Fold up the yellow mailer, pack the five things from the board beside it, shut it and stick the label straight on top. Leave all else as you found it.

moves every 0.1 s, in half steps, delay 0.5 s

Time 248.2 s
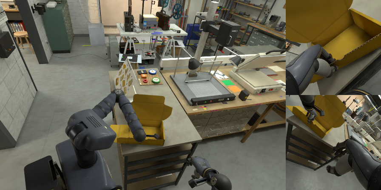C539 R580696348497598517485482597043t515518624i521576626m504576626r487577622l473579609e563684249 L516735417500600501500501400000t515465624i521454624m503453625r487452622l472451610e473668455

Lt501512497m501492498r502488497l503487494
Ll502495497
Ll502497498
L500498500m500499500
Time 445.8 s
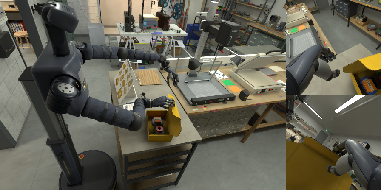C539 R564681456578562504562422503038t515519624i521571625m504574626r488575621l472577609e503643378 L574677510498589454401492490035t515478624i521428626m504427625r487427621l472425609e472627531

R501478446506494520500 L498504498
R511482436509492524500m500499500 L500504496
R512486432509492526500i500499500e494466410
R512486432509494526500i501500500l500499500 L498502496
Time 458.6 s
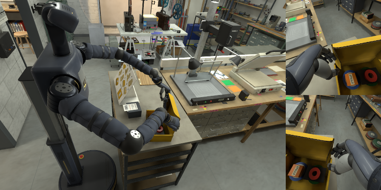C539 R562697425496589546599511488029t515526624i521571626m504569625r488569622l473571610e501628339 L559697486501589454403489477027t515475624i521432625m504432625r487432621l472429609e465631537

R476512499500500502500 L476512499498500502500
R476512499 L478514497
R478514499 L478514499i500501499
R478514499500500502500 L478514499500502502500
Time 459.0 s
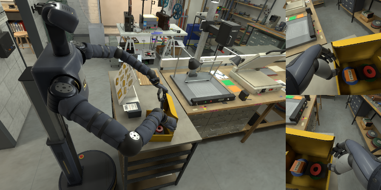C539 R557698425495588546599512488029t515526624i522571625m504569625r488569622l473571610e500628337 L554698486501589454403489477028t515475624i521431626m504432625r487432621l472429609e462631540

R480514500 L480514498
R484512500i500499500 L482514498
R486512498i500498500 L486510500
R490508498 L492506500
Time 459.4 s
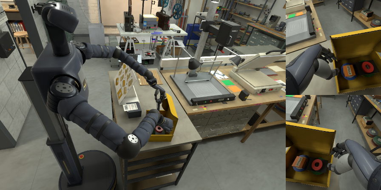C539 R552701425495588546599512488029t515526624i521570626m504569625r488569622l473571610e498630335 L549701485500588453403488477028t515475624i521432626m504432625r487432621l472429609e459632543

R496504498 L496504500
hold
R500500500
hold
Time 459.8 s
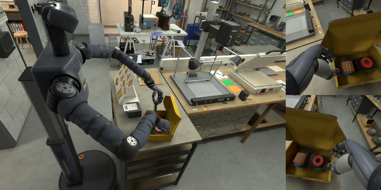C539 R548704425494588546598513488028t515526624i521569626m504569625r488569622l473571610e497632334 L545704485499588453403487478028t515475624i521432625m504432625r487432621l472429609e457633544

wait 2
R504498492500498500500t500499500i500501500e500490494 L500496506i500499500r500499500
R510496480502494498500t500498500i500502500m500502500r500501500l499502500 L502494514t500501500m500499500l500499500
R517496468504490496500 L505492522
R519496460504488494500t500497500i500503500m500503500r500503500l500503500 L507492526t500502500i500499500m500499500r500499500l500498500
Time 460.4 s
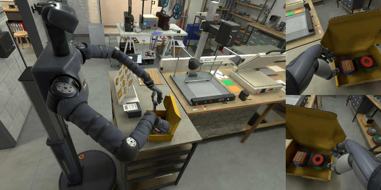C539 R548704425494588546598513488028t515526624i521568626m504569625r488569622l473571610e497632334 L545705485499588453403487478028t515475624i521432625m504432625r487432621l472429609e457634544

R521492456504486494500 L509490532500498498500m500499500
R525492453504486494500t501497500i500503500m500502500r500503500l500503500 L511490536i500498500m500498500r500498500
R527492453504486494500e491472478 L511490536m500499500
R527492459504484494500m500502500r500502500 L513490534500500498500t501501500m500499500l500499500
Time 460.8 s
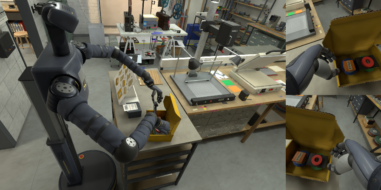C539 R550704421493588547599512492031t515524624i521570626m504570625r488570622l472572610e496630331 L545704488499588453403487478029t515475624i521431625m504431625r487431621l472429609e457633545

R535490475506482492500t500499500m500501500 L517492532
R542490491506482492500t500499500i499501500m500501500l500501500 L519492526502500498500t500501500i500499500m500499500r500499500l500499500
R536490501504486494500 L518492516t500501500
R530492505502490496500i500501500 L516494510
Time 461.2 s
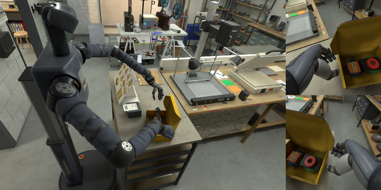C539 R555702410492587549600507505037t515521624i522573626m504573625r488573622l473576610e493626325 L548701496500588453403488477032t515477624i521429625m504429625r487429621l472427609e455631546

R522496505502492498500e519480524 L516494506
R524494505502492496500 L516494506500500498500e512494494
R528494507502492494500t500499500m500501500r500501500e506518514 L516494504l500499500
R536488509504490494500 L520492504500500498500
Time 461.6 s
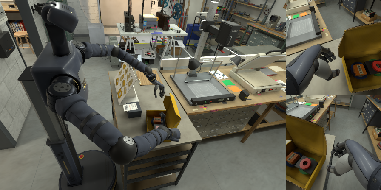C539 R563700408490585551599502516039t515520624i521574626m504574625r488575622l473577610e496619328 L551700500501589454403489477034t515478624i521428625m504428625r487428621l472426609e456630546

R538492507504486494500t500499500i500501500l500501500 L522494503
R542490507504484494500t500499500 L522494501
R546488511506484492500 L524494495502500498500
R536492519504486492500 L520496488
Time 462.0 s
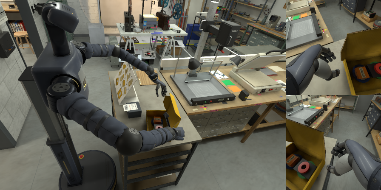C539 R568698410490585552598498522040t515520624i521574626m504574625r488575622l473577610e499618332 L555698502502589454403490477034t515478624i521428625m504428625r487428621l472426609e458629545

R521498528502492496500 L511498478
R509500532502496498500 L505500476
R503502526 L502500480
R495502524 L498500480
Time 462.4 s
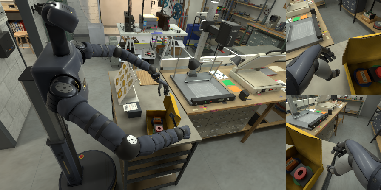C539 R577696412488583554594493532041t515519624i521575626m504575625r488575622l473578610e498632336 L560697501503589454403491477034t515478624i521428625m504428625r487428621l472425609e461629542

R489500522 L493500476
R486498520 L491500478
R488498518 L490500480
R490498518 L492500484
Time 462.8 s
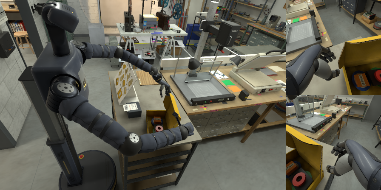C539 R580696418487583554593491536042t515519624i521575626m504575625r488575622l473578610e500635343 L562697497503589454403491477034t515478624i521428625m504428625r487428621l472425609e464630539

R492498520 L494500482
R494500520 L498500482
R496500520 L500500482
R498500518t502501500 L502500482
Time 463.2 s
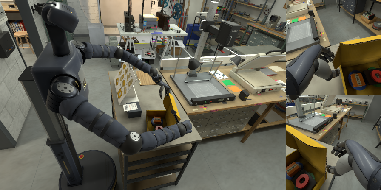C539 R578696422487583554593491536042t514518624i521575626m504575625r488575622l473578610e501634343 L560697493503589454403492477035t515478624i521428625m504428625r487428621l472425609e464630539

R498502516 L502500484
R500502510 L500500490i501499501e506496498
Rt503501500
L500500498
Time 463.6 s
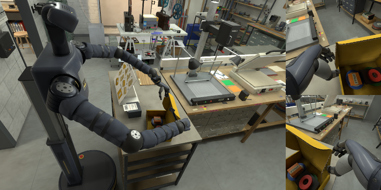C539 R577696426487583554593491536043t514518624i521575626m504575625r488575622l473578610e501633344 L560697489503589454403492477034t515478624i521428625m504428625r487428621l472425609e464630539

R500500502
hold
Rt503502500 Li501499500
R498500502i500499500m500499500r500499500
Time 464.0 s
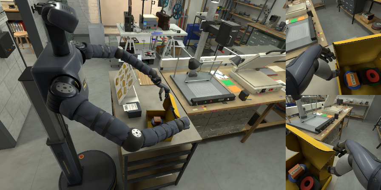C539 R577696428487583554593491536042t514518624i521575626m504575625r488575622l473578610e502633346 L560697487503589454403492477034t515478624i521428626m504428625r487428621l472425609e465630538

R494502502500502496500t502504500i500497500l500499500e502488496 L496502498
R488502500500502492500t501509499i500495499m500498500r500498500l500498500 L492504498
R480502498500500488500t502516497i500491498m500496499 L486506496498500500500i500499500
R474504499502500486500t503520496i499490498m500494499l500498500 L480508496
R474502503502500484500t501496501i500502501m500500501r500499500 L480506496500500502500
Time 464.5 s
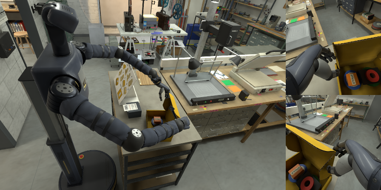C539 R577696428487583554593491536042t514518624i521575626m504575625r488575622l473578610e502633346 L560697487503589454403492477035t515478624i521428626m504428625r487428621l472425609e465629538

R474504507502500486500t501491502m500502501 L480506496i500501500
R474506505502498486500t501488502i500504501 L482508496
R474506501502498484500t503492501i500501500 L482510498
R474506497500500482500 L480510498498500502500
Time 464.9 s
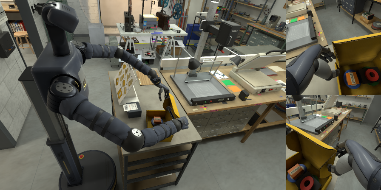C539 R573696428494584554592483536026t514529623i521570625m504570624r488573622l473576610e502630342 L557698487503589454403491477035t515478624i521427626m504428625r487428621l472425609e463630539

R474508497500502480500 L478510497
R476508497502502480500e498502496 L480510496
R480508498502500484500t503500500 L484510496500502502500i501501499
R482506500500500486500t503501500e494518488 L486508498
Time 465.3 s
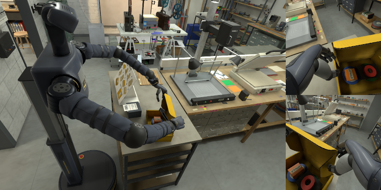C539 R569697429502583555589474536038t513520624i521573626m504572625r488573622l473575610e505617344 L554699486503589454403491477035t515478624i521427626m504428625r487428621l472425609e461631541

R486506500500500488500t503502500 L490506498
R492506500t502501500i500499500r500499500 L494504498
Rt500506499i500496499m500498499r500494500l500494500e496512494
R498502502500500498500t500511498i500493499m500497499 Li500501501
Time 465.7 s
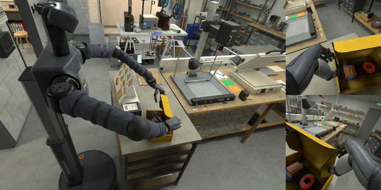C539 R564698428514582556585461535040t514518625i521573626m504572625r488573622l473575610e505615344 L549701486502588453403490476035t515478624i521428626m504428625r487428621l472425609e459632543

Rt500513498i500492499m500497499
Rt501510498i500493499
Rt501506499m500498500r500498500l500498500
Rt501502500i500495499 Li501499500
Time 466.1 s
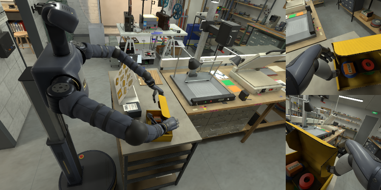C539 R562699428520581556582455536038t515519624i521573625m504572625r488571622l473573610e504618342 L547703486501589453403489477035t515478624i521428625m504428625r487428621l472425609e458632544

Rt501500501i500496500m500500501l500498500
R498502500502500498500t501499501i500497500 L498502500500500502500
R492502500502500494500 L494502498
R486506500500500488500t502499500i500498499m500501500e492524488 L490506498500500504500i500499500
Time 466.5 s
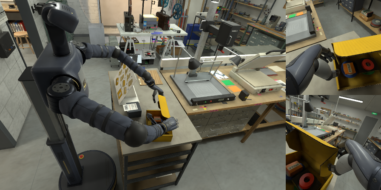C539 R562699428520580556582455536029t514526623i521571625m504569624r488567622l473569610e504618342 L547703486501589453403489477034t515478624i521429625m504428625r487428621l472425609e458632544

R480512502500500482500e486540482 L486512498498500506500i500499500e500498502
R476518501501500476500e482550482 L482516498498500506500
R474520499503500474500t501499500i500499500 L482516498498500506500i500499500
R472522499503500472500 L482520498498500508500
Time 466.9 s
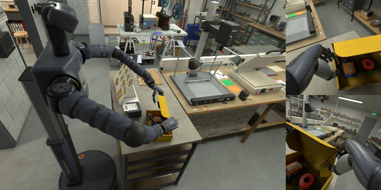C539 R561699428522579557581453535031t514524624i521571626m504569625r488565622l473567610e504619341 L547703486500589454403488477034t515478624i521429625m504428625r487428621l472425609e458632544

R472522501501500472500 L484522498498500508500
R472526501501500472500 L484524498498500508500
R474526501501500472500 L486522498496502508500
R474528499501500472500e478554507 L486522498498502508500
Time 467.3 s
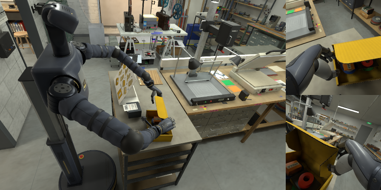C539 R557702428534575557572440535032t514523624i521572625m504570625r488565622l473567610e501628338 L543706485497588453404484477035t515478624i521428625m504428625r487428621l472425609e458632544

R478528499501500472500 L488524498498500508500
R480528498501500474500t501499500 L490524498498500508500
R482526500501498474500 L490522498498500508500
R486524500501500478500 L494520500498500506500i500501500
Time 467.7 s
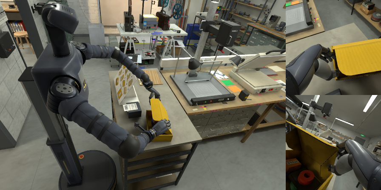C539 R552707427551564558556424534033t514523624i521572626m504570625r488565622l473567610e498636339 L539711485490587451405477478035t515478624i521427625m504428625r487428621l472425609e457634544

R490522502502500482500 L496516500498500504500
R494514502502500488500 L498508500500500504500
hold
Li501502500
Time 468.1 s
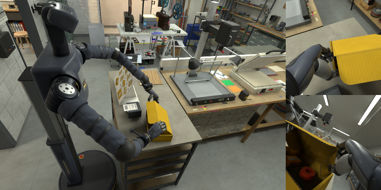C539 R548711427561554558542416533034t514522624i521572626m504570625r488565622l473567610e494646342 L537715485486585450407472477035t515478624i521427625m504428625r487428621l472425609e458635543

L500500500
hold
hold
R500502498 L500498504
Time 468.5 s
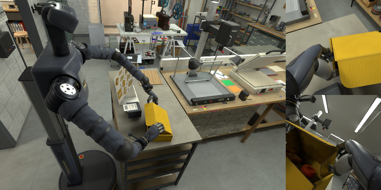C539 R547713427566547559535412532034t514522624i521572626m504570625r488565622l473567610e493650344 L536718485484585450408469477035t515478624i521427625m504428625r487428621l472425609e458636542

R502502492 L498494514t500501500i500501500m500499500r500499500l500499500
R502502488 L501484522
R500502486 L505472526
R500502490 L507460526t500502500i500498500m500498500r500498500l500499500
L509452524t500501500i500499500m500499500r500499500e494470516
L510448520t500503500i500497500m500498500r500498500l500498500
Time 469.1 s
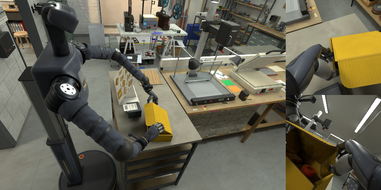C539 R547713426566547559535412532034t514522624i521573626m504570625r488565622l473567610e493650344 L536717486484585450408469477035t515478624i521428625m504428625r487428621l472425609e457636543

R500500498 L512446518t500501500i500499500m500499500r501500500l500499500
L510450500506504498500t500503500i500497500m500498500r500498500l500498500
L505460476512508496500t500501500i500499500m500499500r500499500l500499500
L501464454516510496500t500503500i500497500m500497500r500497500l500497500
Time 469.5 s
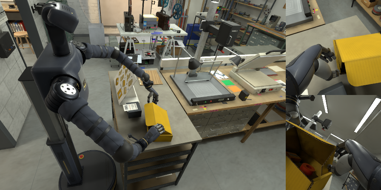C539 R547714424565547559535412532035t514522624i521573626m504570625r488565622l473567610e492650343 L537711491484585450408469477037t515480624i521427625m504426625r487426621l472424610e456631546

L499468442520510496500t500501500i500499500m500499500r500499500l500499500
L501470440522512495500t500503500i500497500m500497500r500497500l500497500e535474475
L501470442520512496500t500501500i500499500m500499500r500499500l500499500
Ri500499499m500503500r500508500l500508500 L501476442520512496500t500503500i500497500m500497500r500497500l500497500
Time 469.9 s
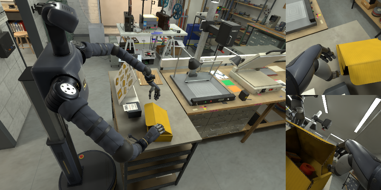C539 R547714424565547559535412532035t515522624i521573626m504570625r488565622l473567610e492650343 L539699492484587454406472479042t515482624i521425626m504424625r487424621l472422610e457626547

L499488440522512493500t500501500i500499500m501500500r500499500l500500499
L497500440522512493500t500503500i500497500m500497500r500497500l500497500
Ri499498500 L497512440520512496500t501501500i500499500m500499500r500499500l500499500e539496453
Ri499497500 L497518442520512496500t501503500i500497500m500497500r500497500l500497500
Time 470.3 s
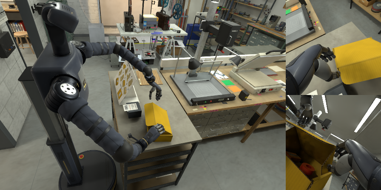C539 R547714424566547559535412532035t515522624i521573626m504570625r488565622l473567610e492650343 L539693482484593467404477482046t515484624i521422626m504422625r487422621l472420610e463621542

L497520448520510494500t500501500i500499500m500499500r500499500l501500500
L497518456516508496500t500503500i500498500m500498500r500498500l500498500
Ri500497500 L497514466512506498500t500502500
L498508480508504498500
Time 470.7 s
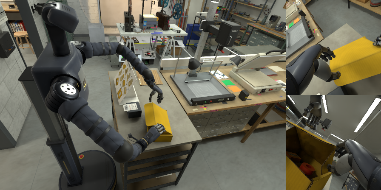C539 R547714424566547559535412532037t515522624i521574625m504573625r488573622l473575610e492650343 L539692470486598483402484488051t514486624i521420626m504420625r487420621l472417609e472620533

Lr500499500
hold
Ri500497499 L500500500
Lt500499500i500501500m500501500r500501500
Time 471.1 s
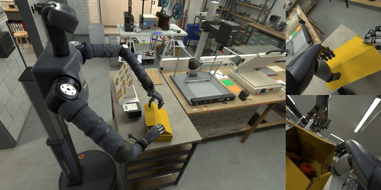C539 R547714424566547559535412532036t515522624i521573625m504573625r488573622l473575610e492650342 L539696459488599498401488493056t515489624i521418626m504418625r487417621l472415609e478621524

L500506496t500496500i500502500l500501500
Ri501497500 L500514494t500491500i500504500m500502500
L500522494t500499500i499500500m500501500r500501500l500501500
L498528498t500502500i500499500
